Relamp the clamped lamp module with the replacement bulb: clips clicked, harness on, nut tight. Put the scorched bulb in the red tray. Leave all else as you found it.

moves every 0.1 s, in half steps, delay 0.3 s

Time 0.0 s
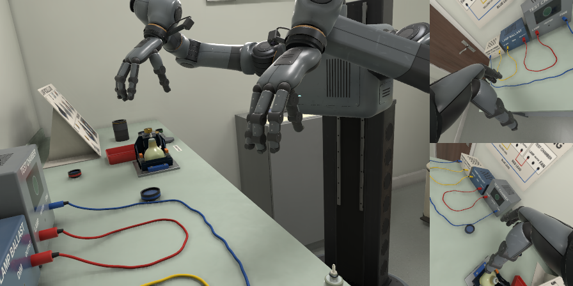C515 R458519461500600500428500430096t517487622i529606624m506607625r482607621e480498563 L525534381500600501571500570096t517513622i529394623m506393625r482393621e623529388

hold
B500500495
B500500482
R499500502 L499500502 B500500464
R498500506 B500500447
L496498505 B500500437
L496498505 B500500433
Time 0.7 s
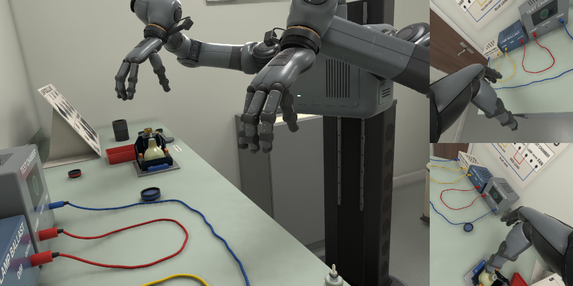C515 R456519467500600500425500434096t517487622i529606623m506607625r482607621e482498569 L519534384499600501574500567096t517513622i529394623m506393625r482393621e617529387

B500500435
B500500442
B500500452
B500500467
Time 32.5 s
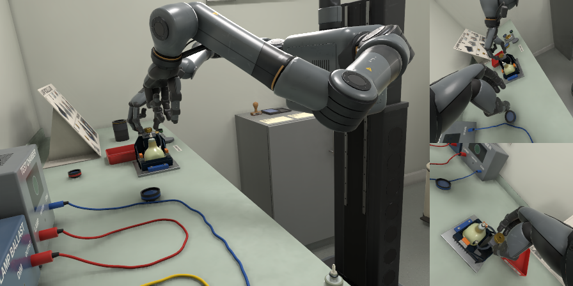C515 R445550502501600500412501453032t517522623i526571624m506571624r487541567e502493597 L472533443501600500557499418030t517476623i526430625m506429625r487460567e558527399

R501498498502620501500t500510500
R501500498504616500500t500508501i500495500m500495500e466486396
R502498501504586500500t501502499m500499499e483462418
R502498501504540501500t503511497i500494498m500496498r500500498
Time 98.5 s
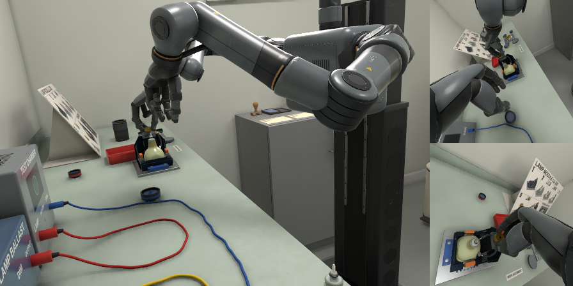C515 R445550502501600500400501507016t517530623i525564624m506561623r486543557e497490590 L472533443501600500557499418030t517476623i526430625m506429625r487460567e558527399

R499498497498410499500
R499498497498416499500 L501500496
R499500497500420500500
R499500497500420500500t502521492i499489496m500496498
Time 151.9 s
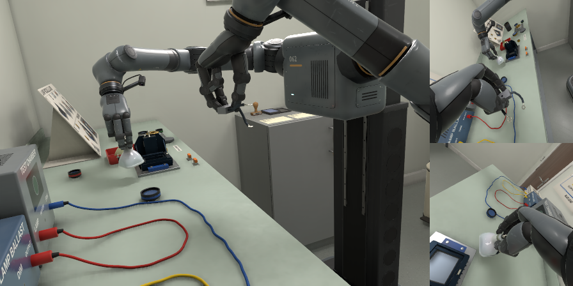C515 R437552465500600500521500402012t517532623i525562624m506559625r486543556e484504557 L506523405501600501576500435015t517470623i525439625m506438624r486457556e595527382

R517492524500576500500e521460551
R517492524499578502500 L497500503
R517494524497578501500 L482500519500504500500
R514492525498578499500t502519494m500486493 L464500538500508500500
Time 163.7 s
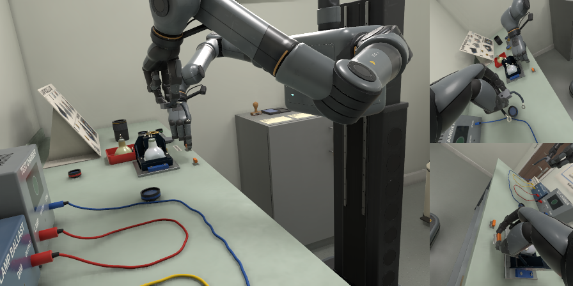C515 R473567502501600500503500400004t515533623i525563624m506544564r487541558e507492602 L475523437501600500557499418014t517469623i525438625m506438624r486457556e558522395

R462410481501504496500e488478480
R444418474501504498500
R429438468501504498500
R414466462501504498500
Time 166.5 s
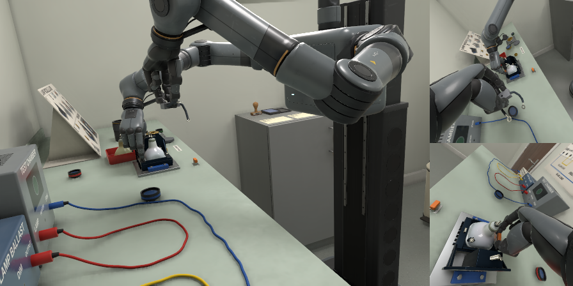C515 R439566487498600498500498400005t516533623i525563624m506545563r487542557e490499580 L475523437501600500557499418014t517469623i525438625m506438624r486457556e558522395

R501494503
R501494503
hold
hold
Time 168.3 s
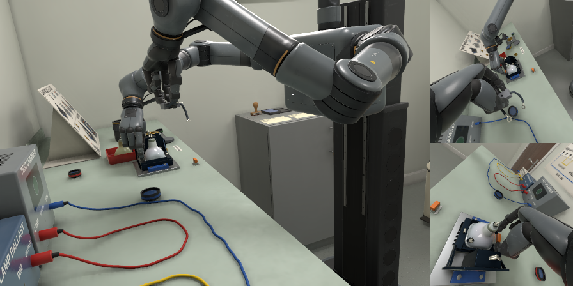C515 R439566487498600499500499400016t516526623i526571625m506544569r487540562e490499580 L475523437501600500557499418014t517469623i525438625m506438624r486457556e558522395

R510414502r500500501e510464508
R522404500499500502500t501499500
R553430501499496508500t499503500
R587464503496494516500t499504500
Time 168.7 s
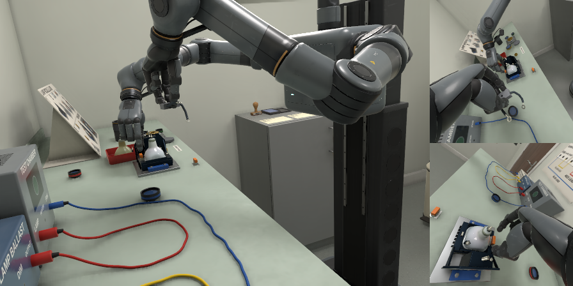C515 R439557487498600499500499400022t517519623i526570625m506544574r487540566e491497581 L475523437501600500557499418014t517469623i525438625m506438624r486457556e558522395

R605488506494492517500
R609504506494492517500
R598536506494492517500
R587564503494492517500
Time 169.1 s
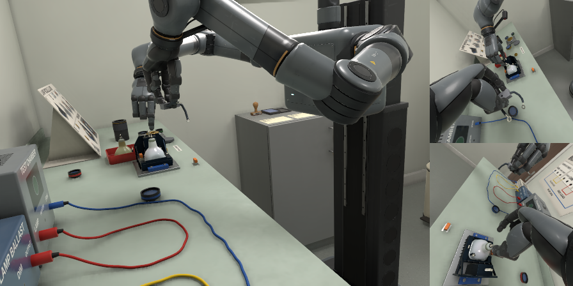C515 R456544488488599496504496400019t517521623i526570625m506543575r487540566e499489592 L475523437501600500557499418014t517469623i525438625m506438624r486457556e558522395

R574582503494492517500
R563586503494492515500e509522521
R546576503493492512500
R528560500494494510500
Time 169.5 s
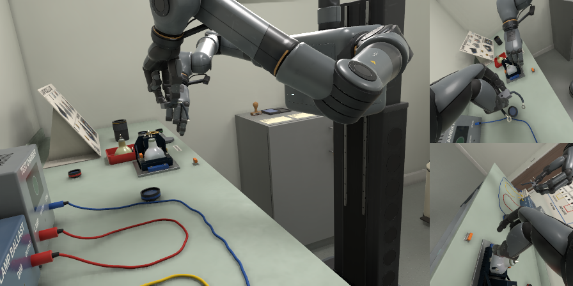C515 R474556489475596491510493401018t517522623i526570625m506543575r487540566e506491600 L475523437501600500557500418014t517469623i525438625m506438624r486457556e558522395

R513534501
hold
R500500500
R500500500
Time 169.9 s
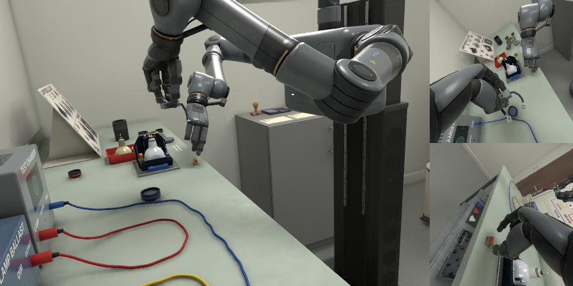C515 R481569489469594486514490402018t517522623i526570625m506543575r487540566e505496602 L475523437501600500557499418014t517469623i525438625m506438624r486457556e558522395

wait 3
R498506499500506500500
R497510497500512500500
R497512497500512500500
R494514498500510500500
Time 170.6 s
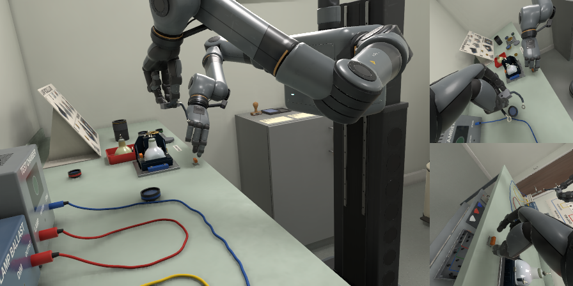C515 R481569489469594486515490402018t517522623i526570625m506543575r487540566e505497602 L475523437501600500557499418014t517469623i525438625m506438624r486457556e558522395

R494520498500506500500
R494520498
R496514499
hold
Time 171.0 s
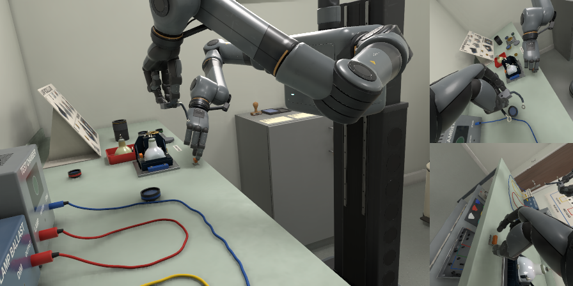C515 R480572488468594489506490401018t517522623i526570625m506543575r487540566e504501601 L475523437501600500557499418014t517469623i525438625m506438624r486457556e558522395

R500500500
Rt500502500i500498500
Rt500504500i500496500
Ri500496500
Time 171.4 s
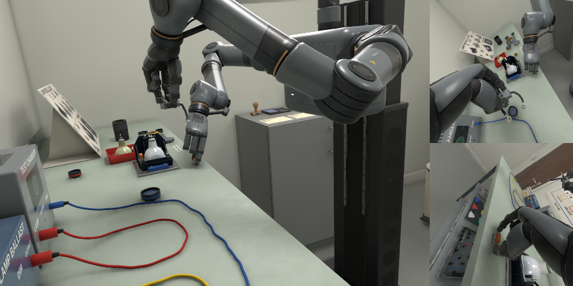C515 R479574488468594489506490401018t517522623i526570625m506543575r487540566e503502601 L475523437501600500557499418014t517469623i525438625m506438624r486457556e558522395

Rt500504500i500496500
Rt500503500i500496500
Rt500503500i500496500
Rt500503500i500496500
Rt500504500i500495500 Lt502481493i500510497
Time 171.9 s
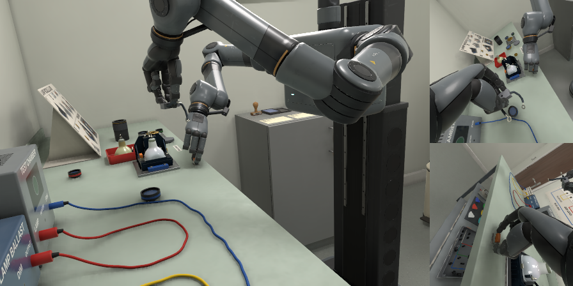C515 R479574488468594489506490401012t517526623i525566625m506543575r487540566e503502601 L475523437501600500557499418014t517469623i525438625m506438624r486457556e558522395

Rt500503499i499496499
Rt501512497i499488496m500500497r500500498
Rt502520493i498480491r500500497
Rt503522493i498479491m500500497
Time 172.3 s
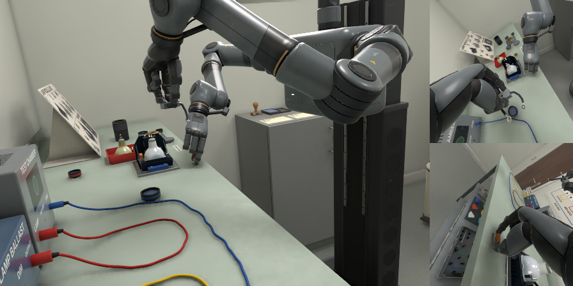C515 R479574488468594489506490401008t517528624i525563625m506543575r487540566e503502601 L475523437501600500557499418014t516469623i525438625m506438624r486457556e558522395

Rt504523493i498478491m500500497r500500497
Ri498479491m500500497r500500497
Rt506522493m500500497
Rm500500497r500500497
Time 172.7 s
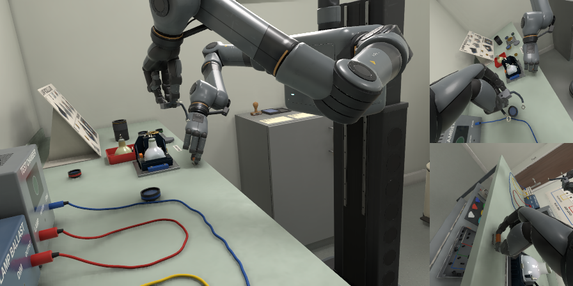C515 R479574488468594489506490401006t514530623i525561624m506543572r487540564e503502601 L475523437501600500557499418014t516469623i525438625m506437624r486457556e558522395

hold
R500498500t507522493m500500497r500501497
R500484500
R500468500m500500497r500501498
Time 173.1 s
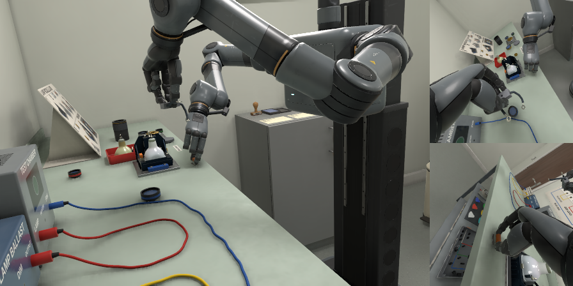C515 R479574488468594489506490401005t514530623i525561625m506544568r487540560e503502601 L475523437501600500557499418014t516469623i525438625m506437624r486457556e558522395

R500462500
R500466500
R500480500t507522492m500501499r500502499
R500492500
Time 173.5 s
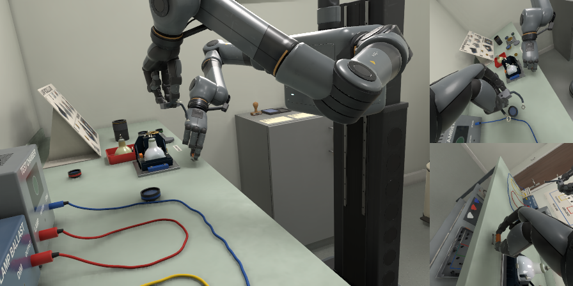C515 R479569488468594489506490401005t515530623i525561625m506544564r487541557e504499601 L475523437501600500557499418014t516469623i525438625m506437624r486457556e558522395

hold
hold
R478482507500502500500
R453466512498504499500
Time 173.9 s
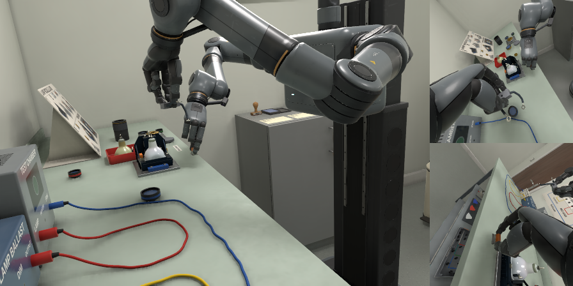C515 R479566488468594489506490401006t516530623i525561625m506544563r486543556e505498602 L475523437501600500557499418014t516469623i525438625m506437624r486457556e558522395

R426464519496506499500
R413474524497506497500
R426498519
R451520509498502499500
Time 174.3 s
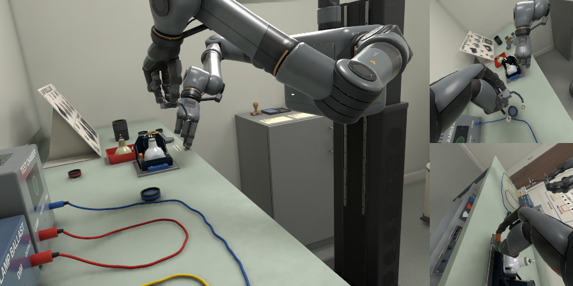C515 R470561491468594489503489401006t516530623i525561625m506545563r486543556e506494602 L475523437501600500557499418014t516469623i525438625m506437624r486457556e558522395

R474518505
R492508503 Lt502482494i500511497m499509496
hold
hold
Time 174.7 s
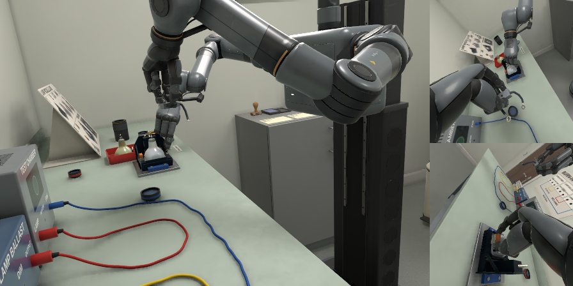C515 R458563493469594488501487401006t516530623i525561625m506545563r486543556e505494601 L475523437501600500557499418014t516469623i525438625m506437624r486457556e558522395

hold
hold
R499504497501498498500
R498508495503496497500
R497512497
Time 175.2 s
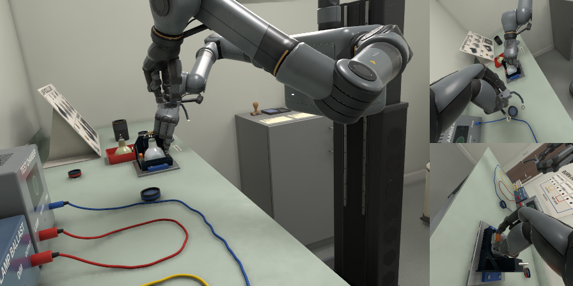C515 R458563493469594488501488401006t516530623i525561625m506545563r486543556e505494601 L475523437501600500557499418014t516469623i525438625m506438624r486457556e558522395

R498514499
R502516501
R502514501
R500512500
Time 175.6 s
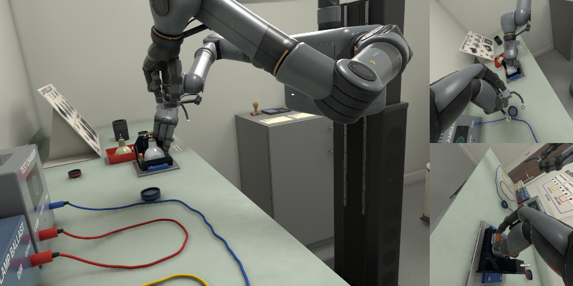C515 R458565493470595489502489401006t516530623i525561625m506545563r486543556e504495600 L475523437501600500557499418014t516469623i525438625m506438624r486457556e558522395

hold
R498504499
R498500499
R498496499
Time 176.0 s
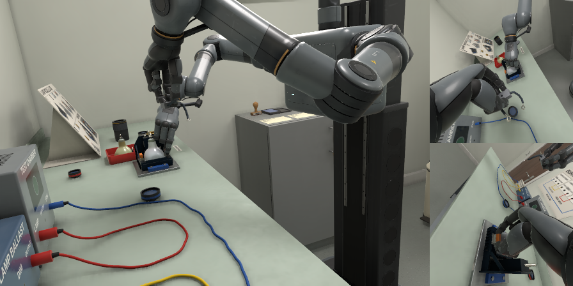C515 R458566493470595488502489401006t516530623i525561624m506545563r486543556e503495600 L475523437501600500557499418014t516469623i525438625m506438624r486457556e558522395

R498494499
hold
hold
hold
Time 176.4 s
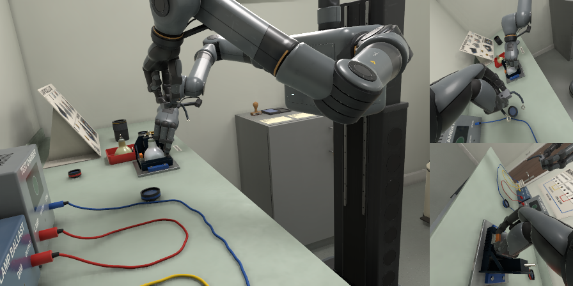C515 R458566493470595489502489401006t516530623i525561624m506545563r486543556e503495600 L475523437501600500557499418014t516469623i525438625m506438624r486457556e558522395

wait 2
Rt503512497i499489496
R500498500t499500500i500499500
Rt500499500i500501500
R500500500t500499500i500501500
Rt500499500i500502500
Rt500498500i500502500
Rt501495500i501507500m500499504r500498504
Ri501506500m500499507
Rt501497500m500498507r500498509
R502494501i500501500m500500506r500499507 L497500507
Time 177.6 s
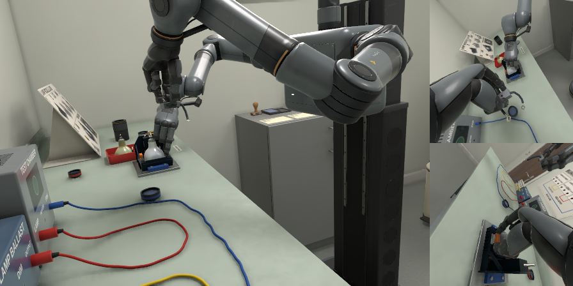C515 R458566493470595489502489401012t516526623i525564625m506545564r486543556e503495600 L475523437501600500557499418014t516469623i525438625m506438624r486457556e558522395

R509474504m500501505r500499506 L485504533502504501500
R515454510501498498500r500500504 L472508560502508501500
R517450528505488493500t500501500r500500501 L462510582502508501500
R519456546510478487500 L458510593502510501500
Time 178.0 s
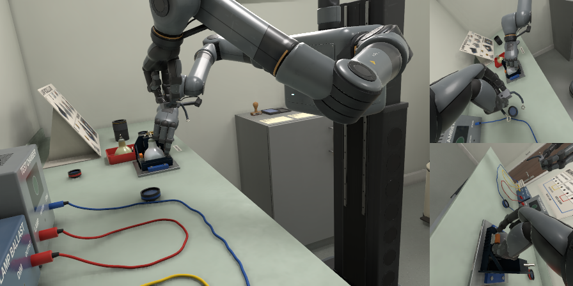C515 R458566493470595489502489401017t517523623i526570625m506543571r487540564e504495600 L475523437501600500557499418014t516469623i525438625m506438624r486457556e558522395

R520464564514466480500 L457514595502510501500
R523470573518456477500 L457514595502510501500
R524474571516454476500 L457514595502510501500
R520480564515460478500 L454514596502510501500
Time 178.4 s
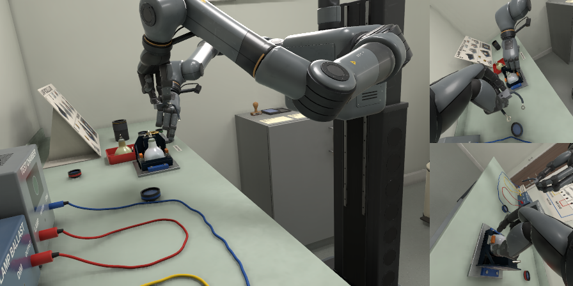C515 R462555501478597491513493401017t517523623i526569625m506544574r487540567e510489604 L466526456501600502550501414014t516469623i525438625m506438624r486457556e546521407

R517484551514468482500 L454514598502510501500
R512490537510478487500 L456514597504510501500
R505494519505488491500 L458518593504510501500
L460526585501510503500
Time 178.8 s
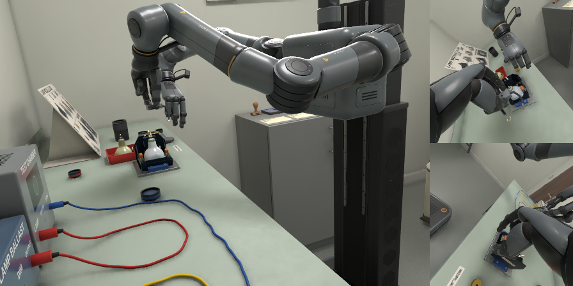C515 R467550514493600496540499408017t517523623i526569625m506544574r487540567e511488605 L457528475502600503545501410014t516469623i525438625m506438624r486457556e538519418

L468542565501506503500
L480558541
L488562519
L494556510
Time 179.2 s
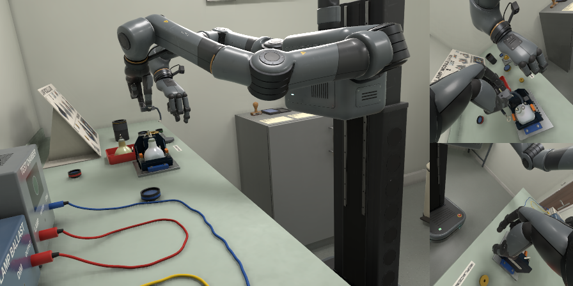C515 R469549519500600500549500413017t517523623i526569625m506544574r487540567e510488604 L447534497503600504537503407014t516469623i525438625m506438624r486457556e530514439

L498534506
hold
hold
hold
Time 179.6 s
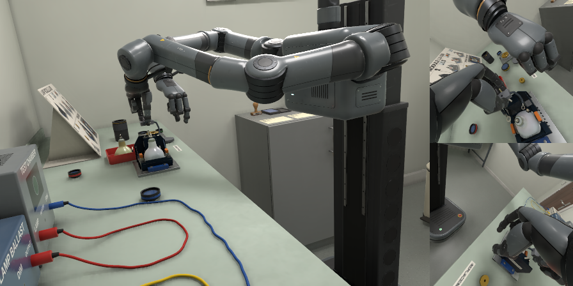C515 R469549519500600500549500413017t517523623i526569625m506544574r487540567e510488604 L445546501502600505537503407014t516469623i525438625m506438624r486457556e530519442

R500500500 L501500498
hold
hold
R499500502
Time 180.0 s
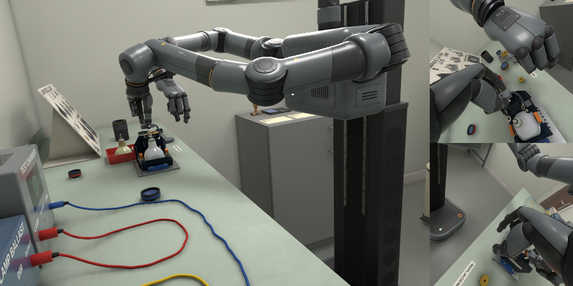C515 R469549519500600500549500413017t517523623i526569625m506544574r487540567e510488604 L445547502502600505537504407014t516469623i525438625m506438624r486457556e530519442

hold
hold
hold
L501500498500502500500
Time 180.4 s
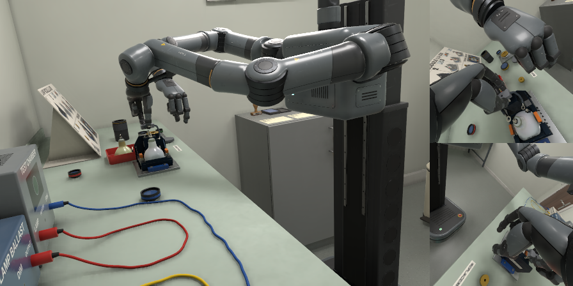C515 R468549519500600500549500413017t517523623i526569625m506544574r487540567e510488604 L445547502502600505537504407014t516469623i525438625m506438624r486457556e530519442

L503502499502504501500
L503504499
L503504499501502503500
hold
L500502500
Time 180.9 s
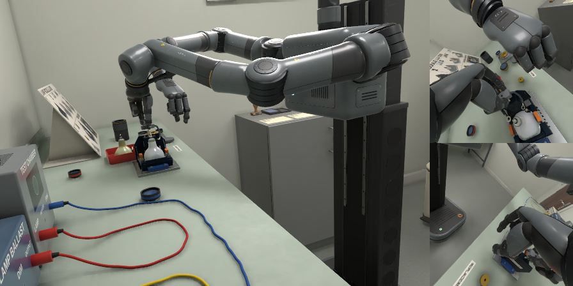C515 R468549519500600500549500413017t517523623i526569625m506544574r487540567e510488604 L445547501502600505535504406014t516469623i525438625m506438624r486457556e530520442

L500508500e499498497
L500514500e502502494
L500516500
L502518501
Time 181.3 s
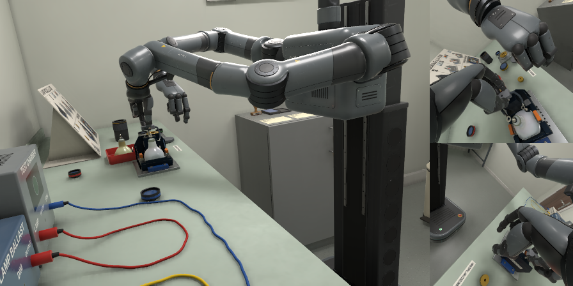C515 R468549519500600500549500413017t517523623i526569625m506544574r487540567e510488604 L445549501501600506534505406014t516469623i525438625m506438624r486457556e531520441

L503518499
L501516498
L501512498
L501510498
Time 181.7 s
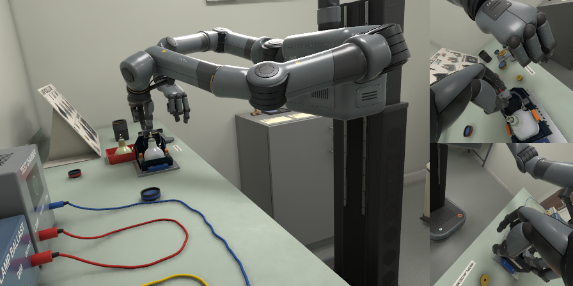C515 R468549519500600500549500413017t517523623i526569625m506544574r487540567e510488604 L445552501501600506534505406014t516469623i525438625m506437624r486457556e531522440

Lt504483495i500512496
hold
hold
L501498498
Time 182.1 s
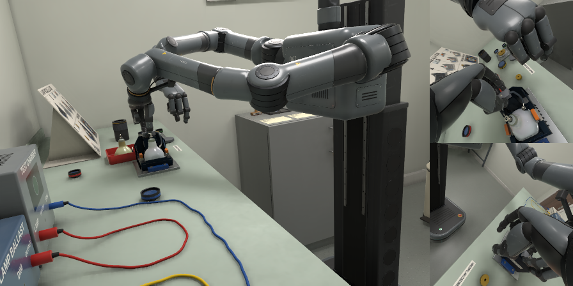C515 R468549519500600500549500413017t517523623i526569625m506544574r487540567e510488604 L445553501500600506534505406014t516468623i525438625m506437625r486457556e531522440

L501488498
L501482498
L503478499
L503478499
L501480498
L501486498
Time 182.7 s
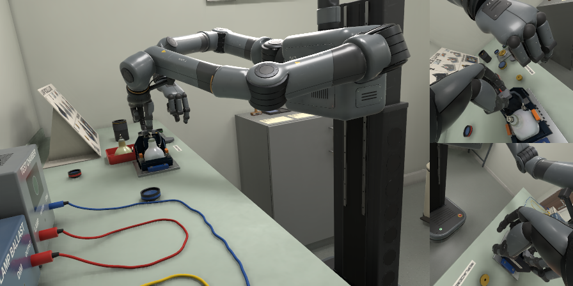C515 R468549519500600500549500413017t517523623i526569625m506544574r487540567e510488604 L445551501501600506534505406015t517469623i525438625m506438624r486457556e531521440

hold
hold
hold
hold
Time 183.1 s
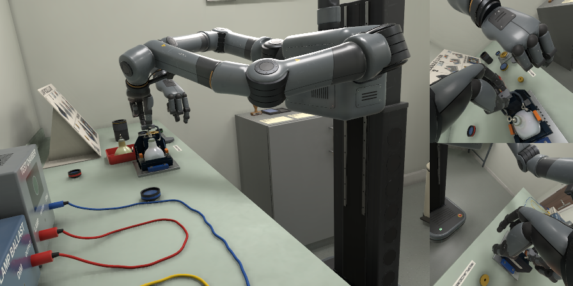C515 R468549519500600500549500413017t517523623i526569625m506544574r487540567e510488604 L445547501501600506534505406015t517469623i525438625m506438624r486457556e531519440

L499504504500502500500t502481494i500511496m499508497
L498506506500504500500
hold
hold
L500506500
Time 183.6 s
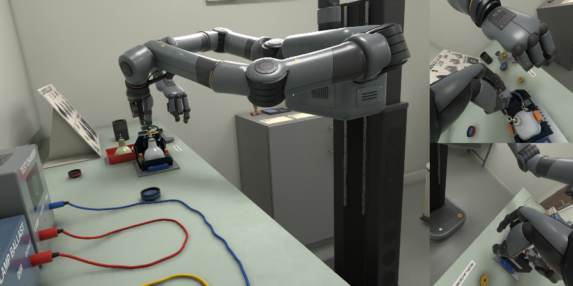C515 R468549519500600500549500413017t517523623i526569625m506544574r487540567e510488604 L445548502501600506533505406014t517469623i525438625m506438624r486457556e530519442

L501512498
L500516500
L500520500
L499522497499498497500
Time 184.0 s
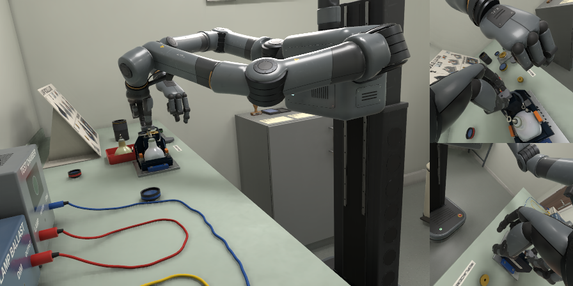C515 R468549519500600500549500413017t517523623i526569625m506544574r487540567e510488604 L445549502501600506533505406014t517469623i525438625m506438624r486457556e530520442

L499522497500496496500
L499524497501500496500
L499524497501504498500
L499524497499508497500
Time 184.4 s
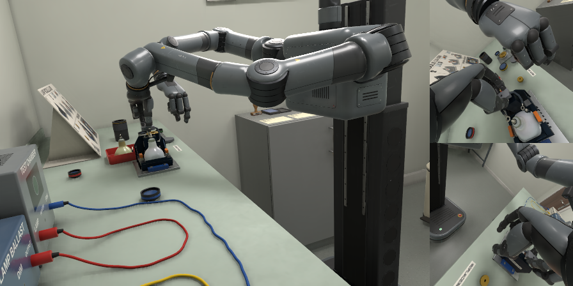C515 R469549519500600500549500413017t517523623i526569625m506544574r487540567e510488604 L445549502501600506534505406014t516469623i525438625m506438624r486457556e530520442

L499526497499508497500
L497526497499502497500
R496502499 L497522497499494497500
L497510501
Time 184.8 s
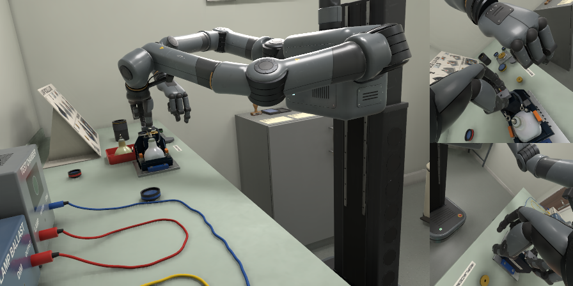C515 R469549519500600500549500413017t517523623i526569625m506544574r487540567e510488604 L445550502501600506530506405014t517469623i525438625m506438624r486457556e530519443

L500502500500496500500
L500504500
L498506499500502500500
L500508500499502502500
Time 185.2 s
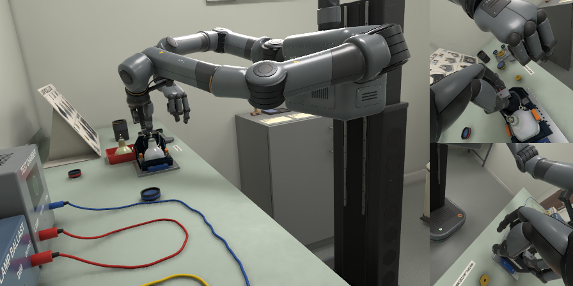C515 R469549519500600500549500413017t517523623i526569625m506544574r487540567e510488604 L445552502502600506533505406014t517469623i525438625m506438624r486457556e530521442

L500510500
hold
L500508500
hold
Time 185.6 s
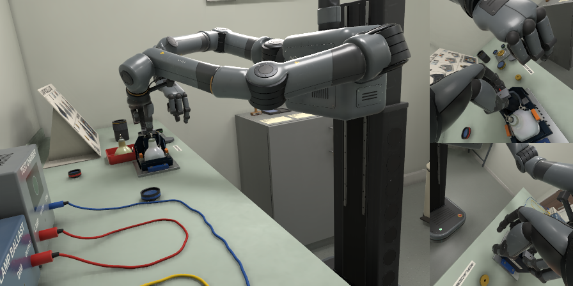C515 R469549519500600500549500413017t517523623i526569625m506544574r487540567e510488604 L445553502501600506533505406014t516469623i525438625m506438624r486457556e531522442

hold
L500500500
L500490500
L500482500i499511497m500509496
L500476500
L500476500
L499480502
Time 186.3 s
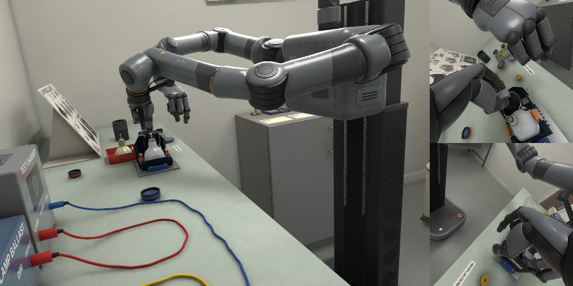C515 R468549519500600500549500413017t517523623i526569625m506544574r487540567e510488604 L445552502502600505533505406015t517469623i525438625m506438625r486457556e531521442

L500490500
L500496500
hold
hold
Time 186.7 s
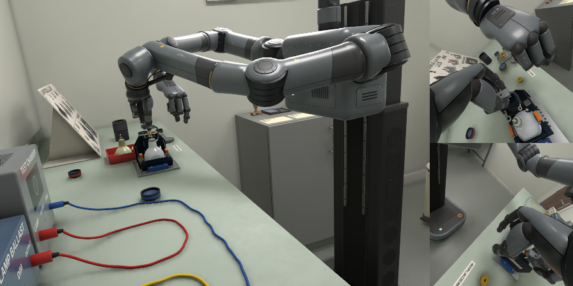C515 R468549519500600500549500413017t517523623i526569625m506544574r487540567e510488604 L445548502501600505533505406015t517469623i525438625m506438624r486457556e530519442

hold
Le500484489
Le498468482
Le500456478
Le501452481
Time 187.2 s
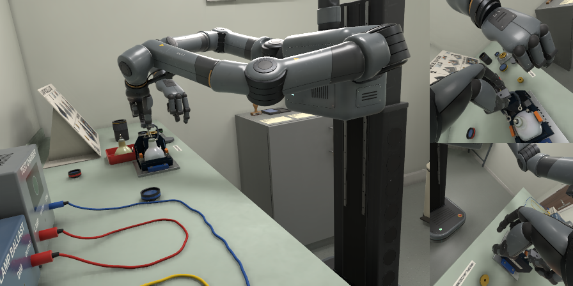C515 R468549519500600500549500413017t517523623i526569625m506544574r487540567e510488604 L445547502501600506532505406015t517469623i525438625m506438624r486457556e530517442

Le501454487
Re502496501 Le500454494
Le503454499
Le500458504
